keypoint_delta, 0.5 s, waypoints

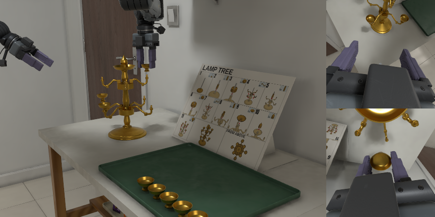R -69 192 1455, 0 100 -1, -83 1 55, 43. L -454 174 1404, 81 59 -6, -7 0 -100, 94. Base. Camera 450, -1 25 97, 100 2 0

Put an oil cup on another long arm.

R486560515491500508507499496 L500500500 B500500500
